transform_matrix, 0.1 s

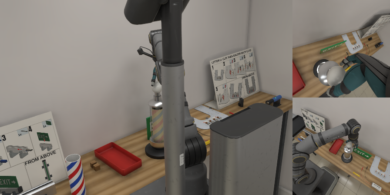R 458 -203 336, -16 46 -87, 29 -83 -48, 66, tips 13 0 104, 18 78 105, 3 79 105. Base. Camera -574 607 831, 75 -54 -39, -60 -80 -6
matrix: 0.943 0.291 -0.162 0.458 0.333 -0.825 0.456 -0.203 -0.001 -0.484 -0.875 0.336; gripper: 0.066; thumb: 0.013 0.000 0.104; index: 0.018 0.078 0.105; middle: 0.003 0.079 0.105
base: 0.000 0.000 0.000

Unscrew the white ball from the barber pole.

matrix: 0.959 -0.249 0.138 0.456 -0.285 -0.839 0.465 -0.204 0.000 -0.485 -0.875 0.336; index: 0.018 0.079 0.105
